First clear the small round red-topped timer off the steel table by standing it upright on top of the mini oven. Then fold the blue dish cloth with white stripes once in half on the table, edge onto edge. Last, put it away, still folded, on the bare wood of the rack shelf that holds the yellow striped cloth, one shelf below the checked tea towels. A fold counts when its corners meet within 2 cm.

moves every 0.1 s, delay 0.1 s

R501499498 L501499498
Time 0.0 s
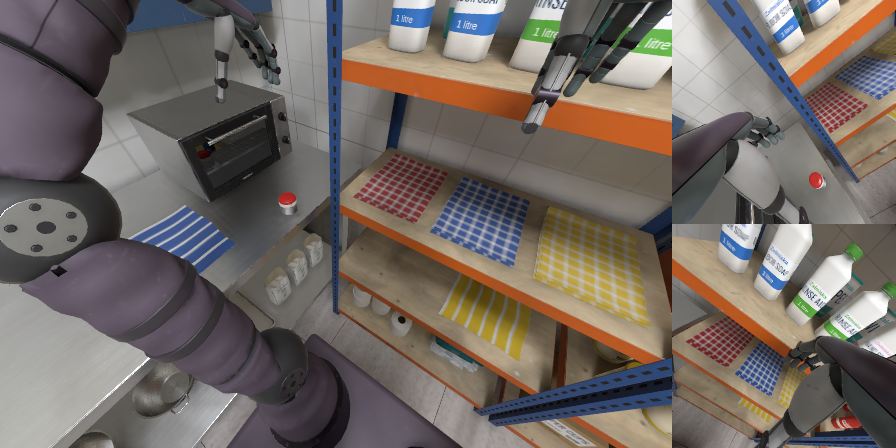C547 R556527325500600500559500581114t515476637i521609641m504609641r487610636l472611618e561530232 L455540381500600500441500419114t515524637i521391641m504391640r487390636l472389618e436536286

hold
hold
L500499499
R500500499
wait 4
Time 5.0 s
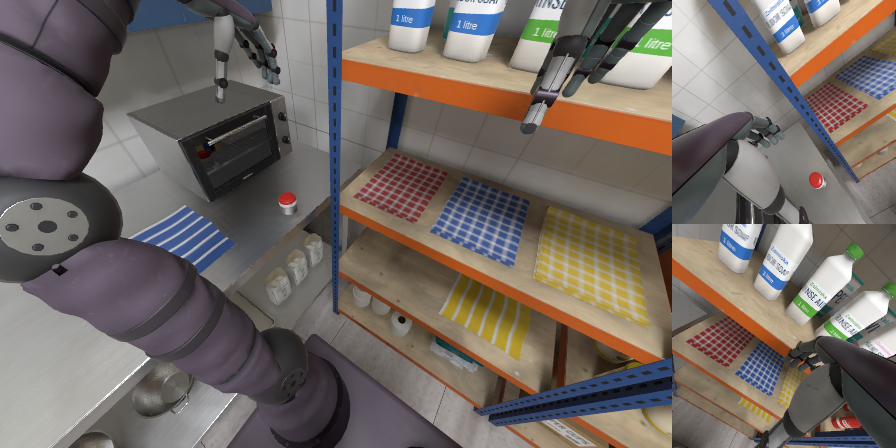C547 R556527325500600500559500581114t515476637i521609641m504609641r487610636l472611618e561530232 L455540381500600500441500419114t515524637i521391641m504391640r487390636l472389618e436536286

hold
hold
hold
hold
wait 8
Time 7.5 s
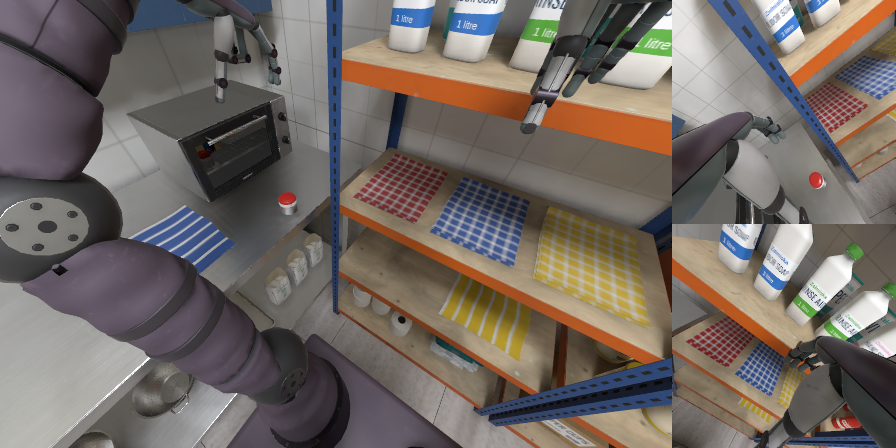C547 R556527325500600500559500581114t515476637i521609641m504609641r487606636l472610619e561530232 L455540381500600500441500419114t515525637i524391641m506391641r491468571l478468563e436536286

Rm502500500r504442443l505427456
Ri501500500r503472452l507459442
Rr501495478l504491458
Rr500499492l501503483
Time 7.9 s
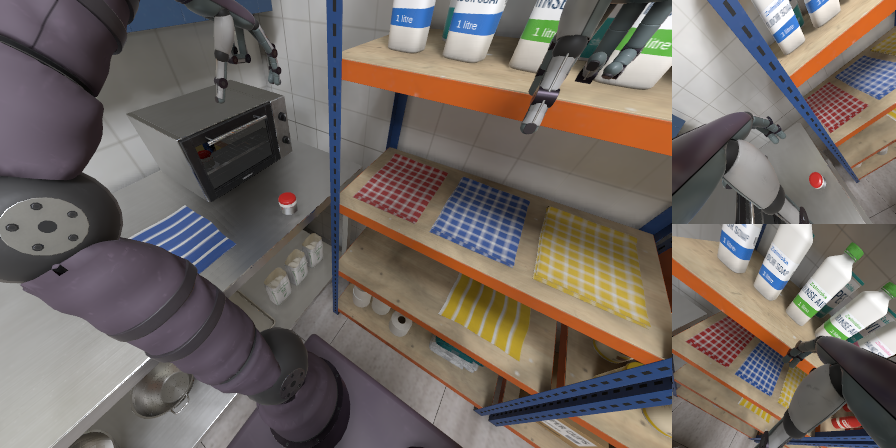C547 R556527325500600500559500581114t515475637i523609641m506609641r491533588l475531593e561530232 L455540381500600500441500419114t515525637i524391641m506391641r491468571l478468563e436536286

Rr500501494l501502494
hold
hold
Rl500500499 L502508500502502502500
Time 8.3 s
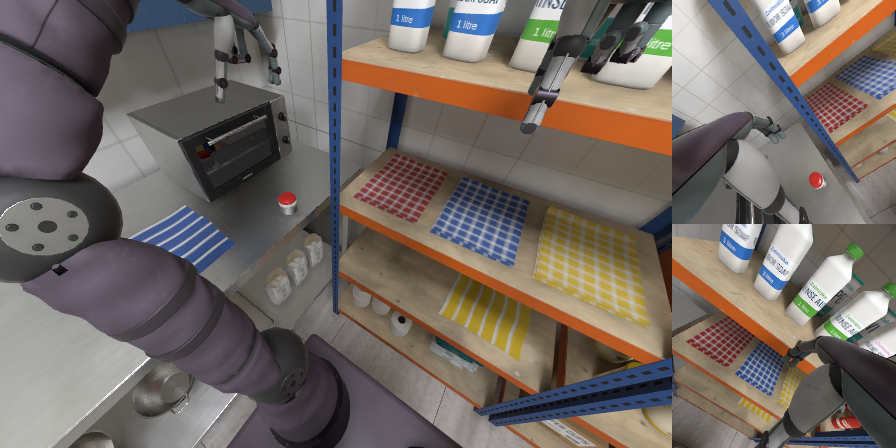C547 R556527325500600500559500581114t515475637i524609641m506609641r491532572l478531564e561530232 L455540381500600500441500419114t515525637i524391641m506391641r491468571l478468563e436536286

L503518501504504503500t500499500
L505536504507507506500t500495502i500503500m500503500r500500498l500500499
R501499498 L506550506510509508500t500498501i500501500m500501500r500500499l499500500
L508561507513512510500i500501500m500502500
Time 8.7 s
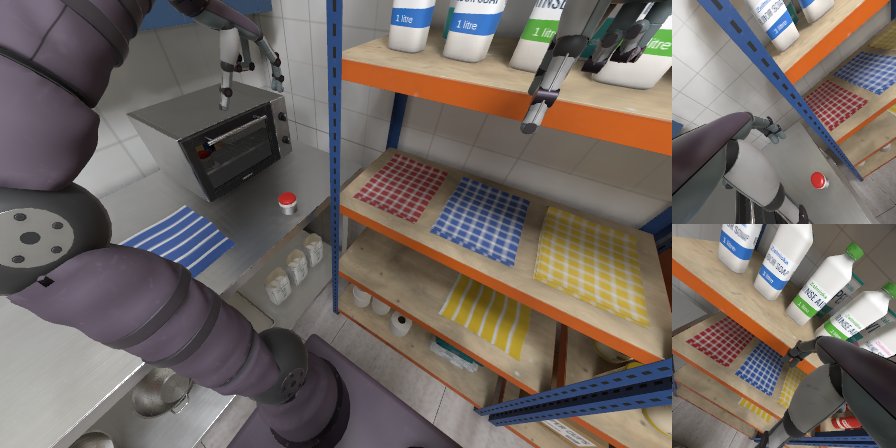C547 R556527325500600500559500581114t515475637i524609641m506609641r491532571l478532563e561530232 L456544382498600502439500421114t515525637i524391641m506391640r491468571l478468562e434536283

L509565508514513511500t500501500i500501500m500502500r500500501l500500501
L509567508514513511500
L508568508514513511500t500499500i500499500m501500500
L508568508514513511500t500498501i500502500m500501500
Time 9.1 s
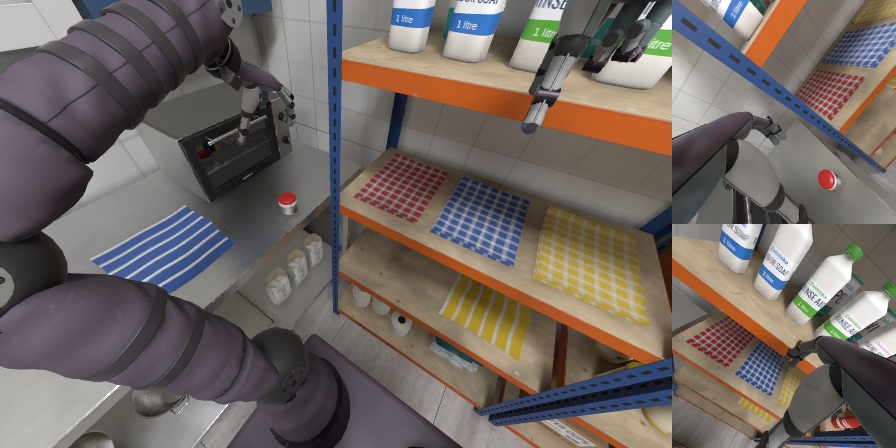C547 R556527325500600500559500581114t515475637i524609641m506609641r491532571l478532563e561530233 L458567387487597519428504431114t515522638i524394641m506394640r491468570l478468563e428539274

L508568508514513511500t500497501i500500499
L508568508514513511500t500493502i500503500m500503500r500500499l500500499
L508569509514514511500t500498501i500503500m500503500r501500500l500500499
L506568510514514511500t500494502i500504501m500503500r500500499
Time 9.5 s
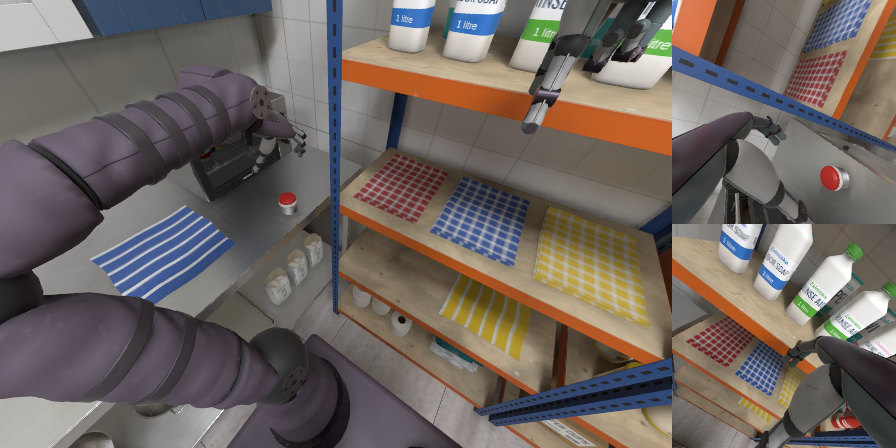C547 R556527325500600500559500581114t515475637i524609641m506609641r491532571l478532563e561530233 L459587390480592534419504442110t515520639i524394640m506395640r491468570l478468563e426541269

L504567511514514511500t500501500i500503500m500502500r500500501l500500501
L501563514511510508500t500495501i500503500m500504500r500500499l500500499
L498558517507506505500t500501499m500502500r500500501l500500501
L494553521t500494501i500504500m500505500r500500499l500500499
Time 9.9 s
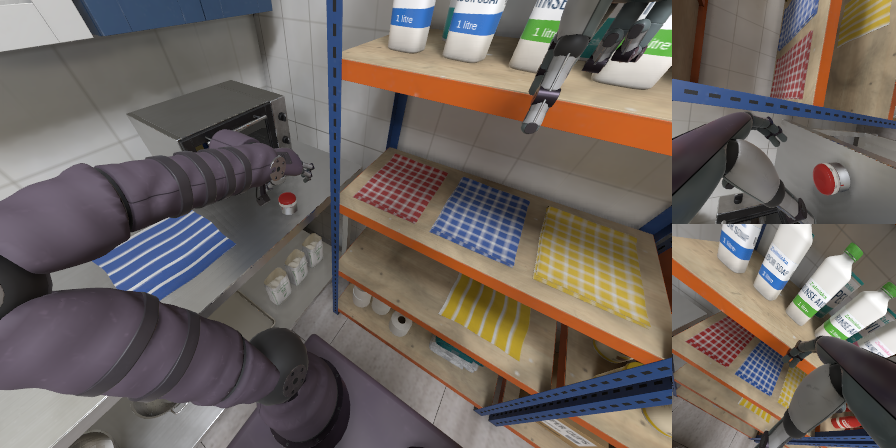C547 R556527325500600500559500581114t515475637i524609641m506609641r491532571l478532563e561530232 L461612396475581553410501457101t515515641i524399641m506399640r491468570l478468562e428540272

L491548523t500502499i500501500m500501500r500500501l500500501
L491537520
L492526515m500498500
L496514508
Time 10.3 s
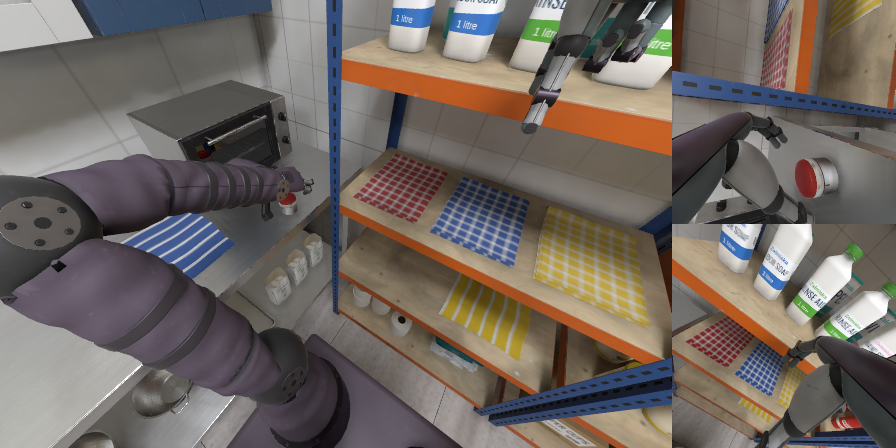C547 R556527325500600500559500581114t515475637i524609641m506609641r491532571l478532563e561530232 L458629404475579556409500459097t515514640i524401641m506402640r491468570l478469563e431538286

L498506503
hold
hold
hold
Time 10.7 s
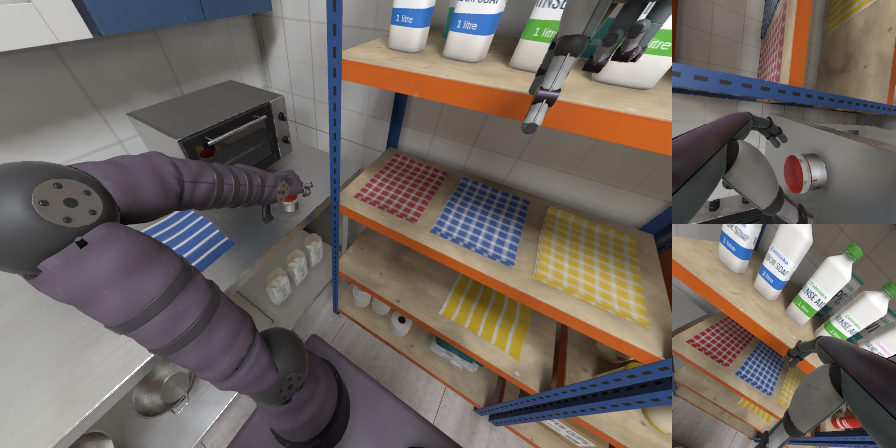C547 R556527325500600500559500581114t515475637i524609641m506609641r491532571l478532563e561530232 L457633406475579556409500459099t515515640i524401641m506401640r491468571l478468563e432538290

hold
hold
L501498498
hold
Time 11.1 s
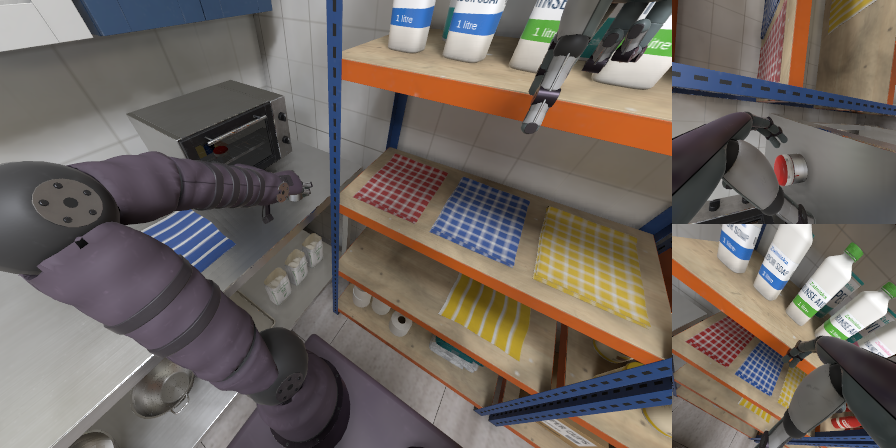C547 R556527325500600500559500581114t515475637i524609641m506609641r491532571l478532563e561530232 L457633406475579556409500459099t515515640i524401641m506401640r491468571l478468563e432538290

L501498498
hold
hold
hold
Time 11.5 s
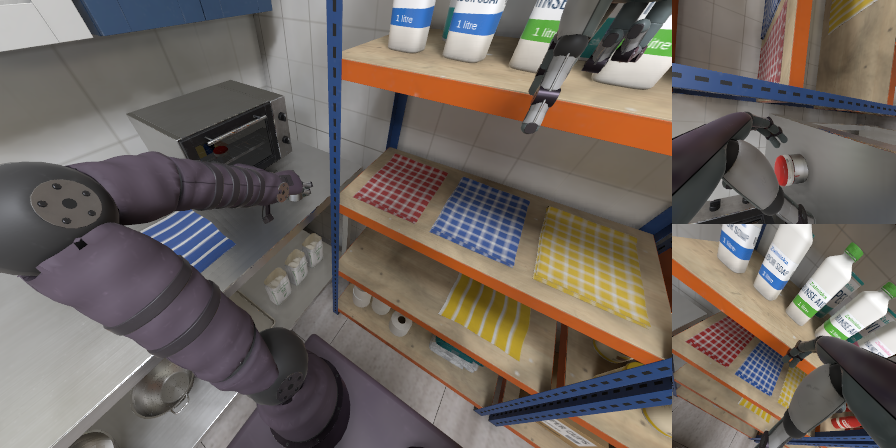C547 R556527325500600500559500581114t515475637i524609641m506609641r491532571l478532563e561530232 L457632406475579556409500459099t515515640i524401641m506401640r491468571l478468563e432538289

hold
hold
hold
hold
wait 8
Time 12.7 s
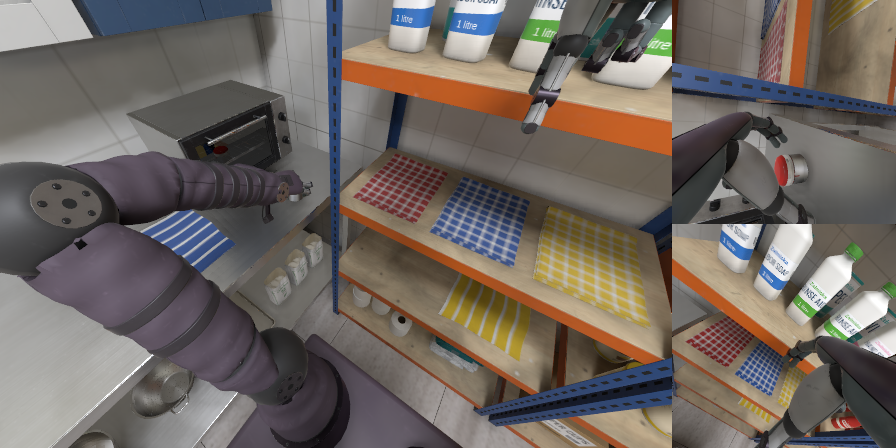C547 R556527325500600500559500581114t515475637i524609641m506609641r491532571l478532563e561530232 L457632406475579556409500459099t515515640i524401641m506401640r491468571l478468563e432538289

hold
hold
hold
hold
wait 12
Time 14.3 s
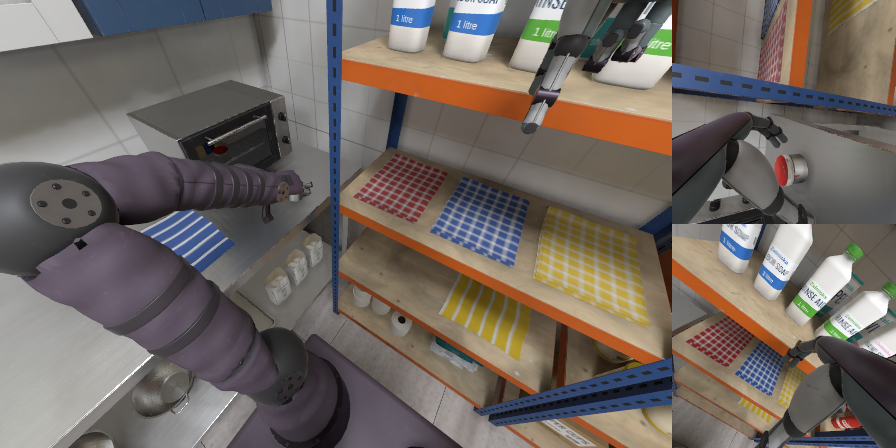C547 R556527325500600500559500581114t515475637i524609641m506609641r491532571l478532563e561530232 L457632406475579556409500459099t515515640i524401641m506401640r491468571l478468563e432538289

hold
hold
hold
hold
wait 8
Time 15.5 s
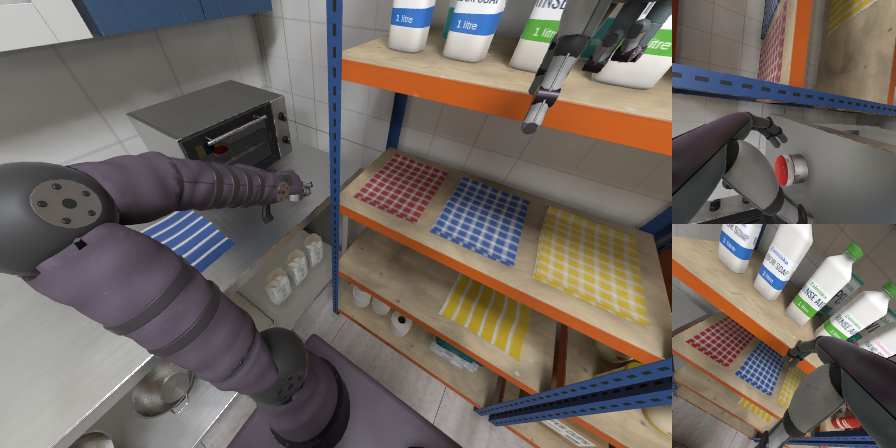C547 R556527325500600500559500581114t515475637i524609641m506609641r491532571l478532563e561530232 L457632406475579556409500459099t515515640i524401641m506401640r491468571l478468563e432538289

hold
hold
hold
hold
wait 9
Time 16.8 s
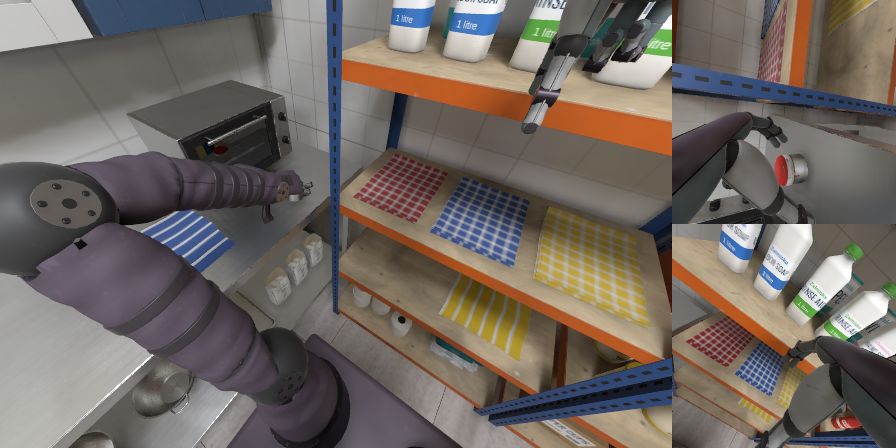C547 R556527325500600500559500581114t515475637i524609641m506609641r491532571l478532563e561530232 L457632406475579556409500459099t515515640i524401641m506401640r491468571l478468563e432538289

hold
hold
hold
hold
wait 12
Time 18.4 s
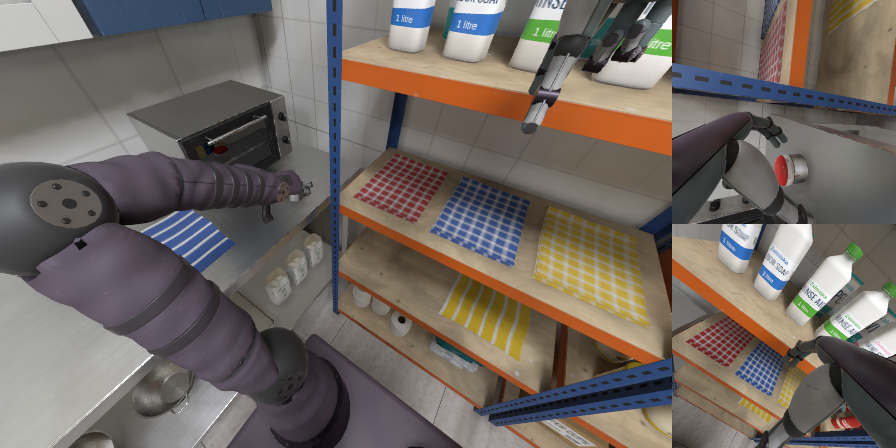C547 R556527325500600500559500581114t515475637i524609641m506609641r491532571l478532563e561530232 L457632406475579556409500459099t515515640i524401641m506401640r491468571l478468563e432538289

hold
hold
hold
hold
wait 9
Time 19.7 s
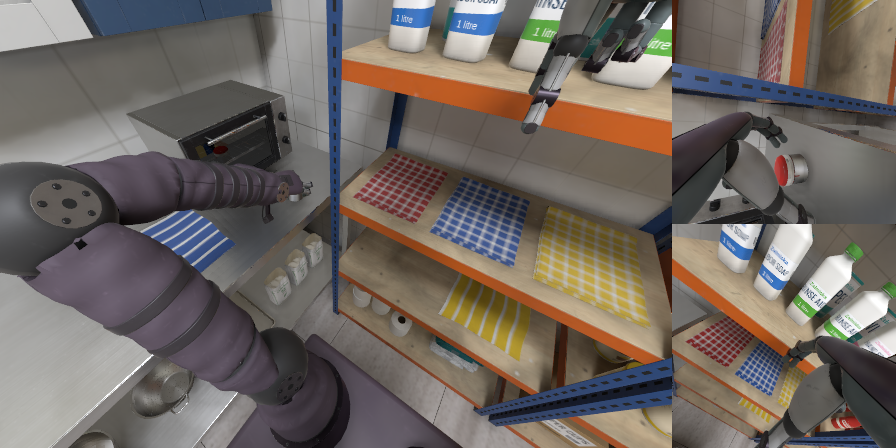C547 R556527325500600500559500581114t515475637i524609641m506609641r491532571l478532563e561530232 L457632406475579556409500459099t515515640i524401641m506401640r491468571l478468563e432538289

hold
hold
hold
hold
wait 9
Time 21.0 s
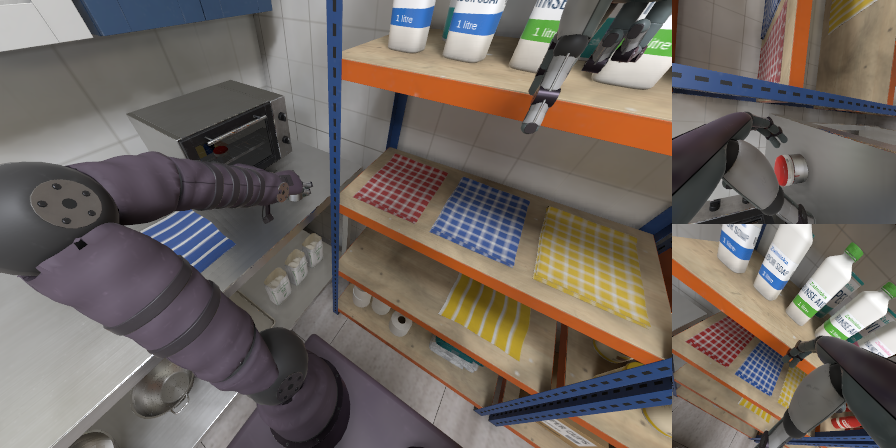C547 R556527325500600500559500581114t515475637i524609641m506609641r491532571l478532563e561530232 L457632406475579556409500459099t515515640i524401641m506401640r491468571l478468563e432538289

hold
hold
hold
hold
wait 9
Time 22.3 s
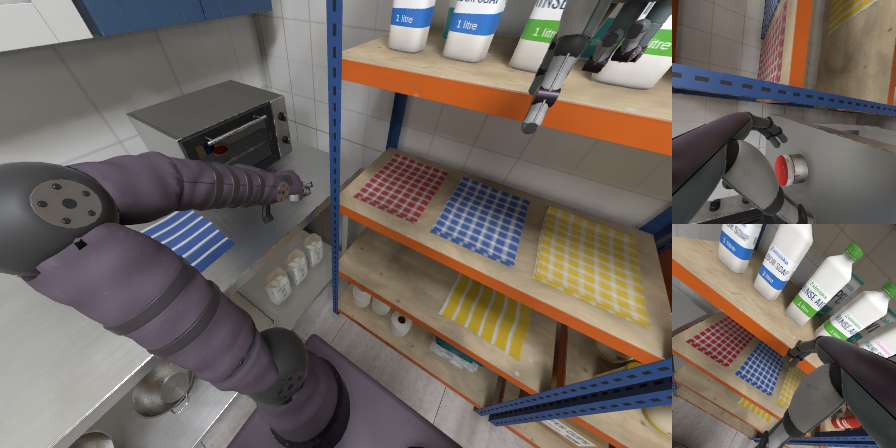C547 R556527325500600500559500581114t515475637i524609641m506609641r491532571l478532563e561530232 L457632406475579556409500459099t515515640i524401641m506401640r491468571l478468563e432538289

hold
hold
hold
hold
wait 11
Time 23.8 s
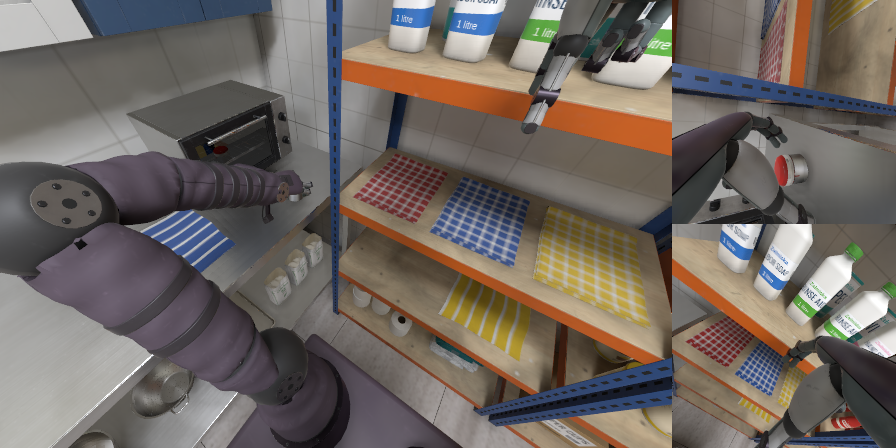C547 R556527325500600500559500581114t515475637i524609641m506609641r491532571l478532563e561530232 L457632406475579556409500459099t515515640i524401641m506401640r491468571l478468563e432538289

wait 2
L501498504500503500500
L502498510501506500500
L503498517501509500500
L504499521500511501500
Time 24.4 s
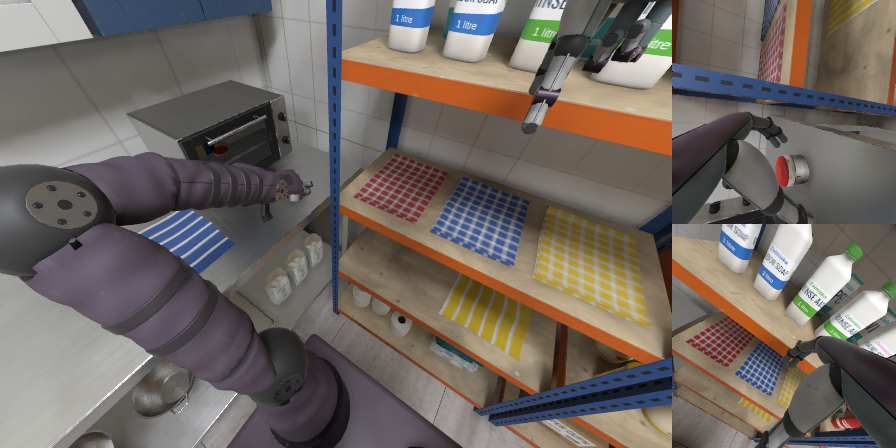C547 R556527325500600500559500581114t515475637i524609641m506609641r491532571l478532563e560530232 L457632407476579557408500461099t515515640i524401641m506401640r491468571l478468563e429540290

L505499523500512501500
L505501525500513500500i500501500m500501500e465533526
L505506528500513500500t500495501i500503500m500503500r500500498l500500499
L504513530500512500500t500496500i500504500m500504500r500500499l500500499
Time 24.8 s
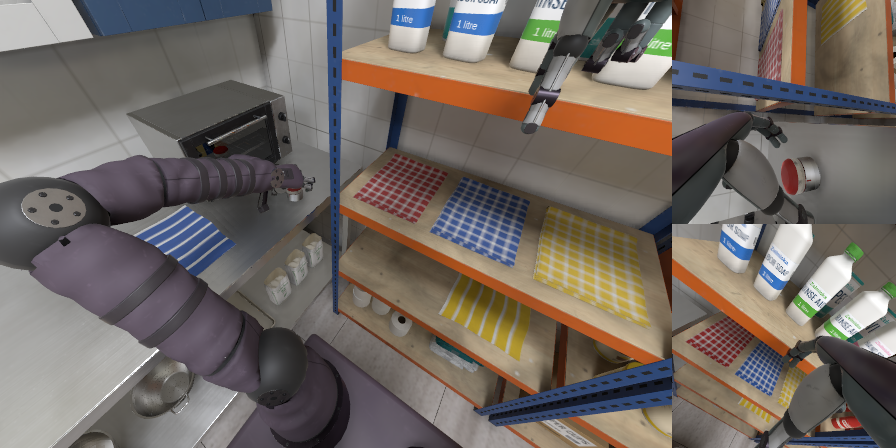C547 R556527325500600500559500581114t515475637i524609641m506609641r491532571l478532563e561530232 L459632415483579560404499473099t515515640i524401641m506401640r491468571l478468563e418548297

L502522528500508500500t500487502i500507501m500507500r500500498l500500499
L500527523t500498499i500504500m500504500r500500501l500500501
L499528516i500500499m500501500l500500501
L499526510t500495500i500505499m500505499r500500499l500500499
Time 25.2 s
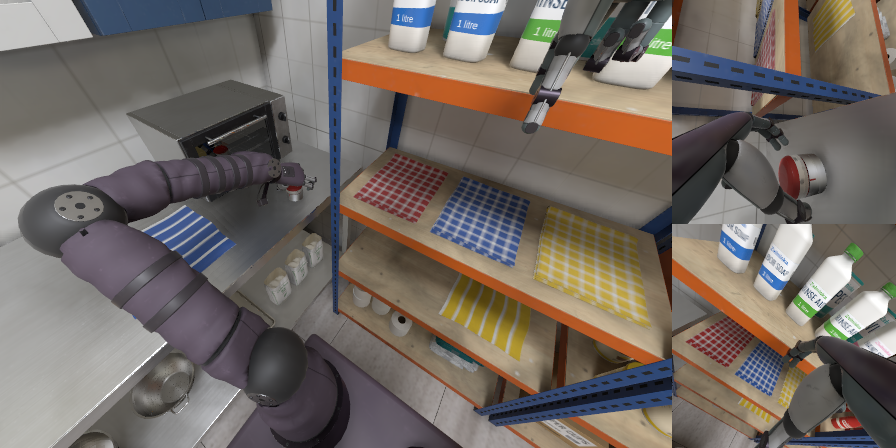C547 R556527325500600500559500581114t515475637i524609641m506609641r491532571l478532563e561530232 L460637424489579561401499484085t515506641i524407641m506406640r491468569l478468562e411559309

L500520505t500501500i500501500m500501500r500500501l500499500
L500514502t500490501i500507501m500506500r500500498l500500498
Lt500503499i500498501m500499501r500500501l500500501
Li500498500
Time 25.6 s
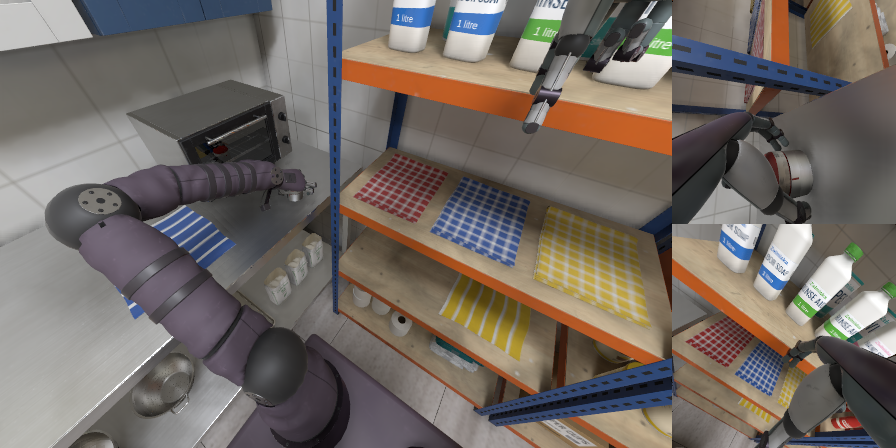C547 R556527325500600500559500581114t515475637i524609641m506609641r491532571l478532563e561530232 L460646428490579561401499484081t515505641i524410640m506410640r491468570l478468562e410563314

L500501499m500497500
L500501499r500500502
hold
hold
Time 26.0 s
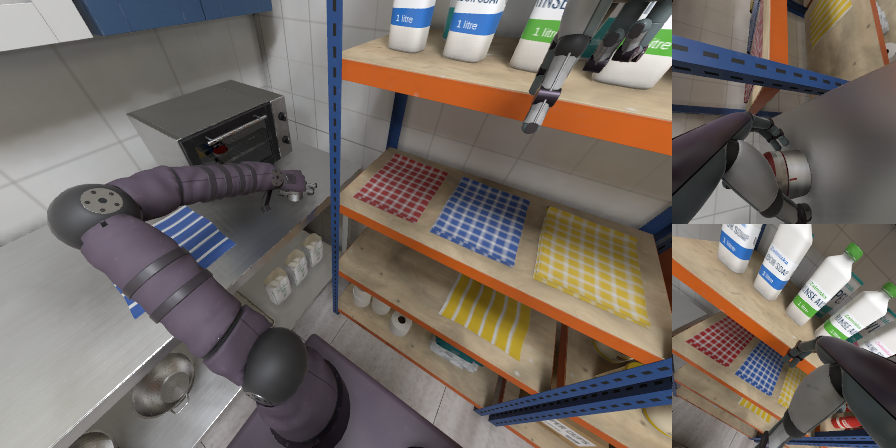C547 R556527325500600500559500581114t515475637i524609641m506609641r491532571l478532563e561530232 L460647428490578561401500484084t515507640i524408641m506409640r491468569l478468563e410563314

hold
hold
Lr500500502
hold
hold
hold
Lr499500502
hold
hold
Lr500500502
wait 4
Lr501499502
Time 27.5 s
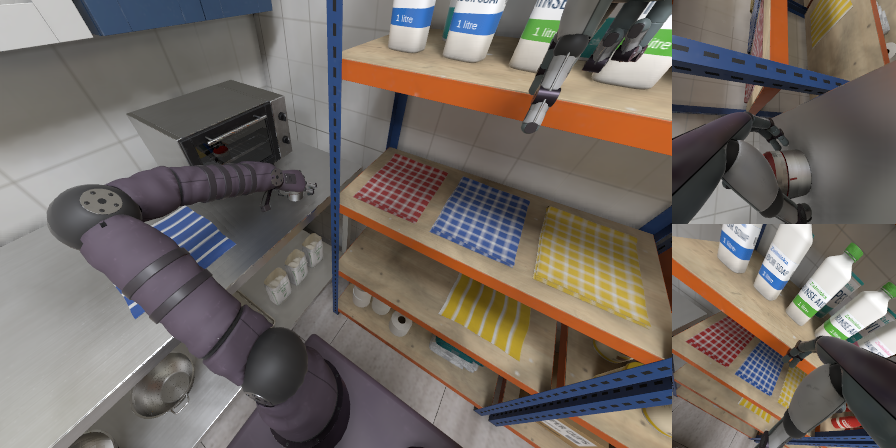C547 R556527325500600500559500581114t515475637i524609641m506609641r491532571l478532563e561530233 L460647428490578561401500484084t515507640i524408641m506409640r491468570l478468563e410563314

hold
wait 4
Lr499499501
hold
hold
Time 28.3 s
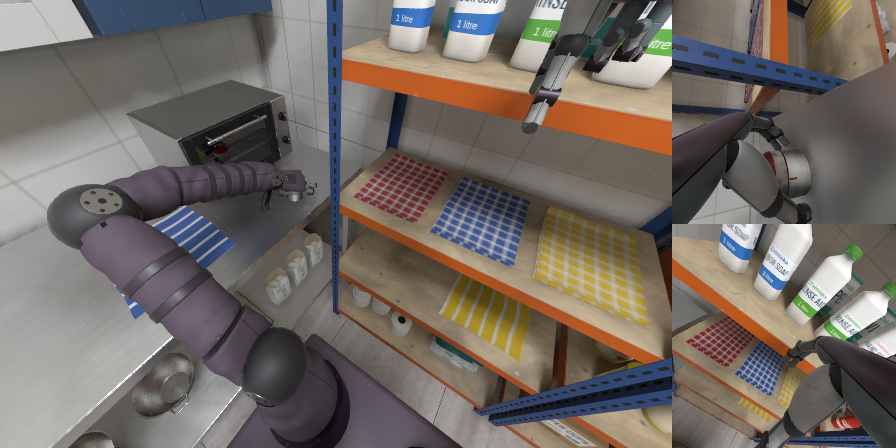C547 R556527325500600500559500581114t515475637i524609641m506609641r491532571l478532563e561530232 L460647428490578561401500484084t515507640i524408641m506409640r492468570l478468563e410563314

Lr500500502
hold
hold
Lr500500502
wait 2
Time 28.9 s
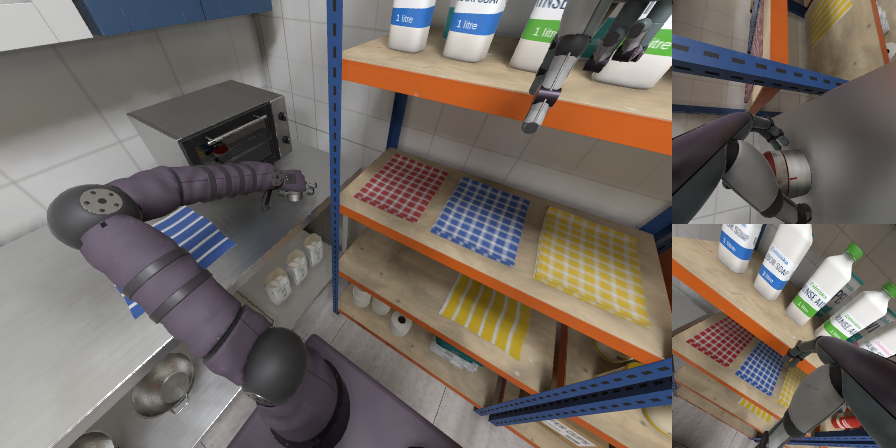C547 R556527325500600500559500581114t515475637i524609641m506609641r491532571l478532563e561530232 L460647428490578561401500484084t515507640i524408641m506409640r491468570l478468563e410563314

Lr500500501
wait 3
L500497499t500498500i500502500m500502500
L500494499t500497500r499500500
L500493499t500491501i500505500m500505500r500500497l500500498
Lt500484501i500508500m500508499l500500497
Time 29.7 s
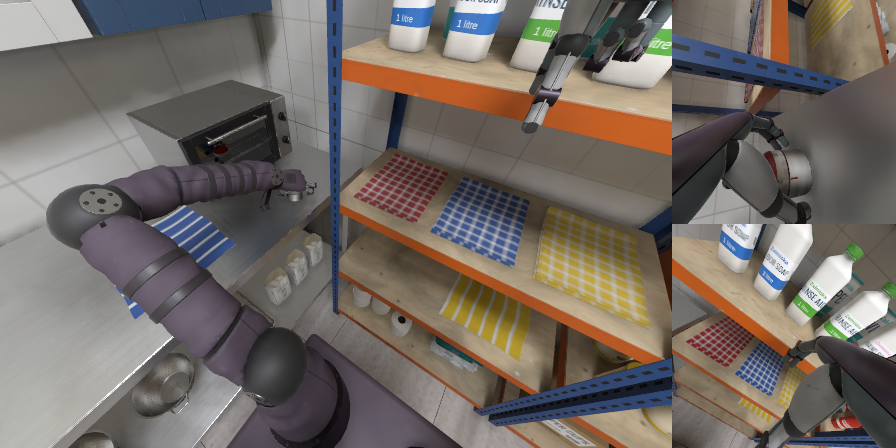C547 R556527325500600500559500581114t515475637i524609641m506609641r491532571l478532563e561530232 L460646428490579561401500484081t515506640i524410641m506410640r491468571l478468563e410563314

Lt500481500i499510499m500510498r500500496l500500497
Lt500500499i500508500m500508500r500500502l500500502
Lt499508499i500503500m500503501
Lt500500499r500500502l500500501
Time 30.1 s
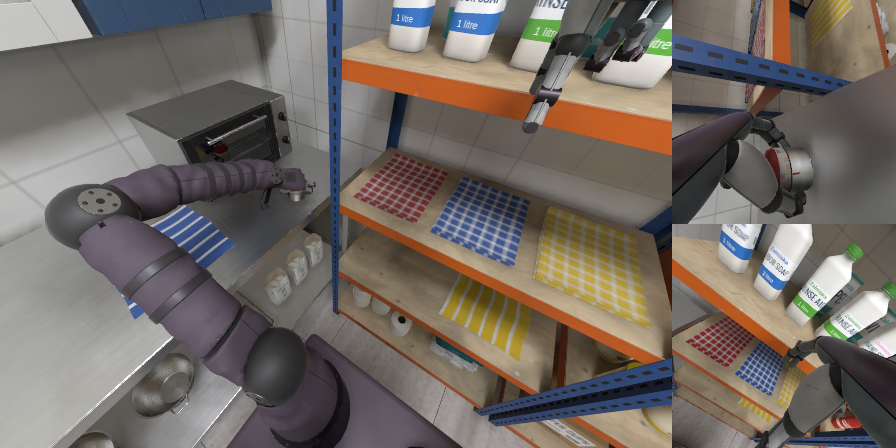C547 R556527325500600500559500581114t515475637i524609641m506609641r491532571l478532563e561530232 L460645428490579561401500484060t516494640i523420640m506420640r491468568l478468561e410562313

Lt500489500i500505499m500503499r500499497l500500497
Lt501481499i499510499m500509498r500500496
Lt501483499r500500496l500500497
Li499511498m500510498r500499496l500499497
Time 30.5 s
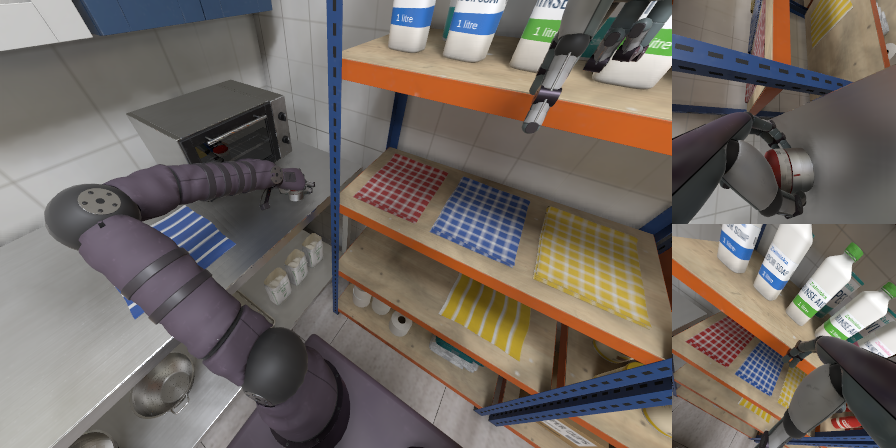C547 R556527325500600500559500581114t515475637i524609641m506609641r491532571l478532563e561530232 L460645428490579561401500484057t515493640i524421640m506421640r491467567l478468560e410562313

Lt501483498l500499497
Li499510498r500499497l500499497
Lr500499497l500499497
hold
Lm500508498r500499497l500499498
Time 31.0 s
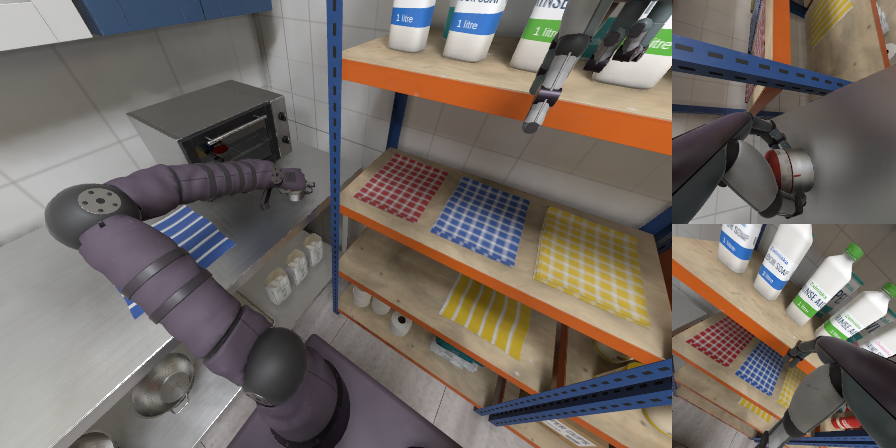C547 R556527325500600500559500581114t515475637i524609641m506609641r491532571l478532563e561530232 L460645428490579561401500484056t515493640i524422640m506422640r491466561l478467555e410562313

hold
Lr500499498l499499498
hold
hold
hold
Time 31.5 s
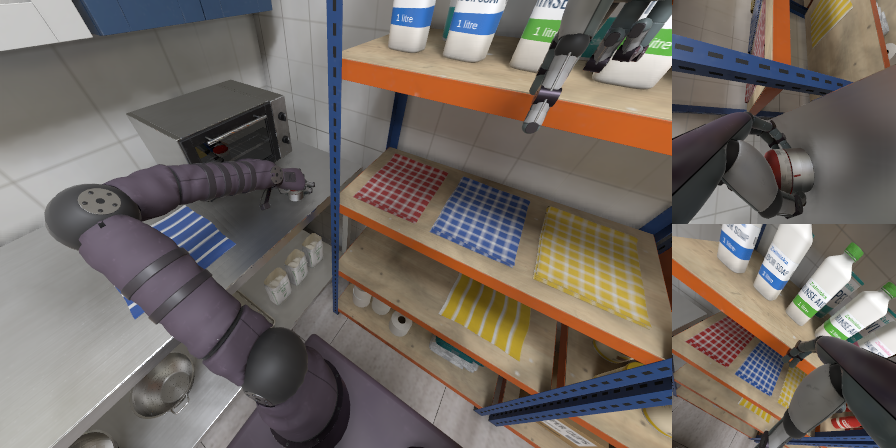C547 R556527325500600500559500581114t515475637i524609641m506609641r491532571l478532563e561530232 L460645428490579561401500484056t515493640i524422640m506422640r491464558l477465552e410562313

L501494498
L500487498
L500476499
L500466499500501499500
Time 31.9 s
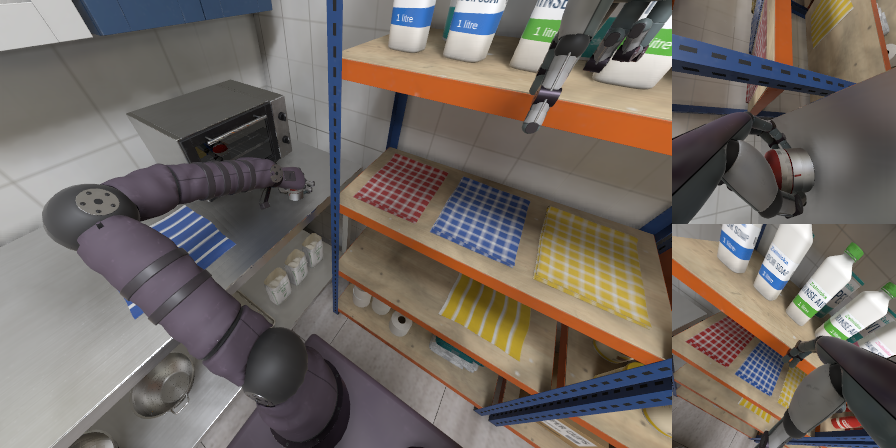C547 R556527325500600500559500581114t515475637i524609641m506609641r491532571l478532563e561530232 L460643428490579561401500484056t516493640i524422640m506422640r491464558l477465552e410562313

L495456500
L489449500
L481442501
L476438500500499500500
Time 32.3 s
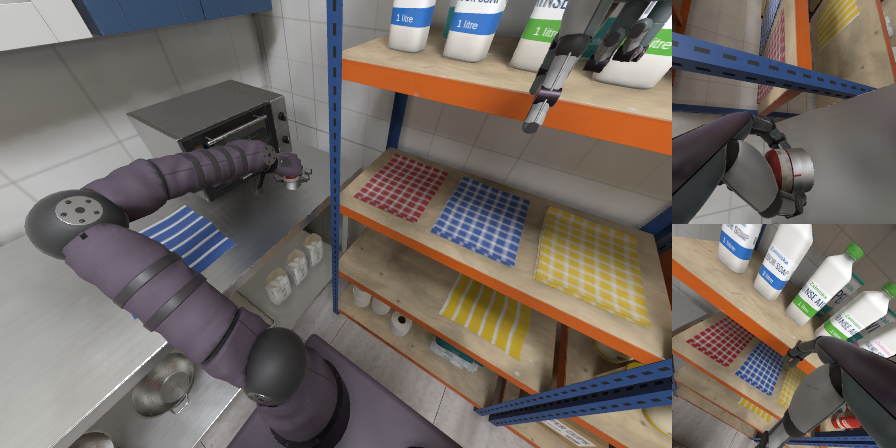C547 R556527325500600500559500581114t515475637i524609641m506609641r491532571l478532563e561530232 L458629428491579561401500485056t516493640i524422640m506422640r491464558l477465552e409562309

L472436500500493500500
L470436500500487500500
L470436499500483500500
L469437499500482500500
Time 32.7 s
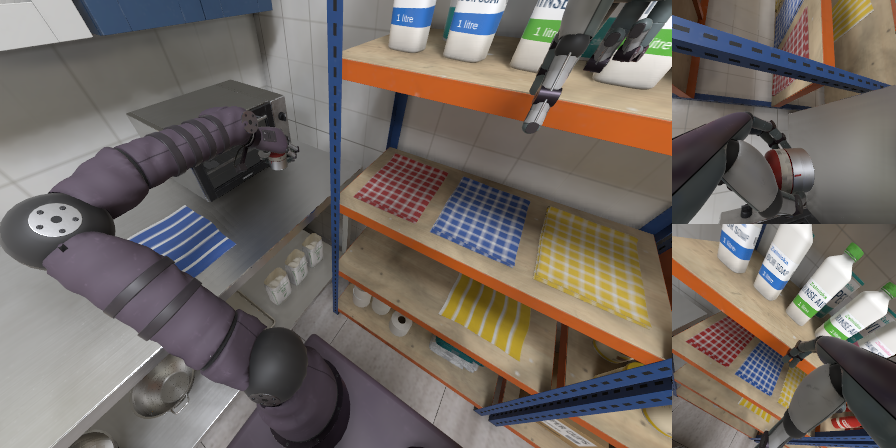C547 R557527325500600500559500581114t515475637i524609641m506609641r491532571l478532563e561530232 L448608429486579560403501476056t516493640i524422640m506422640r491464558l477465552e409558303

L469438498500481501500
L468438499500481501500
L467440500500481500500
L463443503500480500500
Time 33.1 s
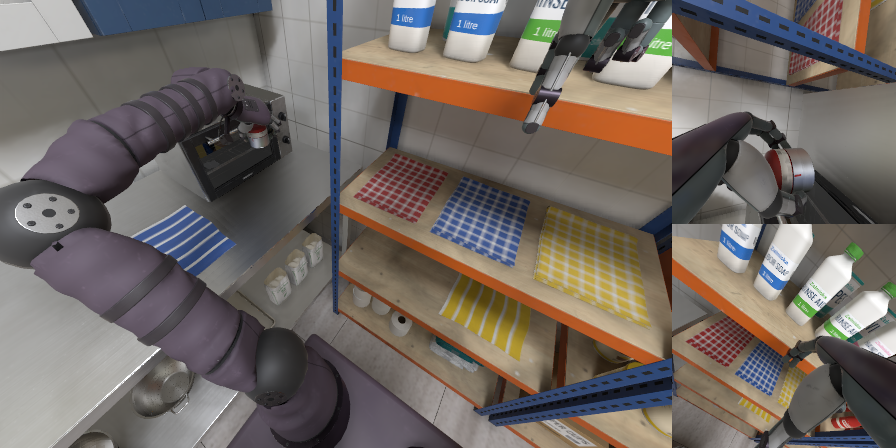C547 R556527325500600500559500581114t515475637i524609641m506609641r491532571l478532563e561530232 L438590429475579556409500458056t516493640i524422640m506422640r491464558l477465552e417549298

L456453509500479500500
L449464516500478501500e525490520
L445477522500479501500e516498527
L444487525500480501500e500511532
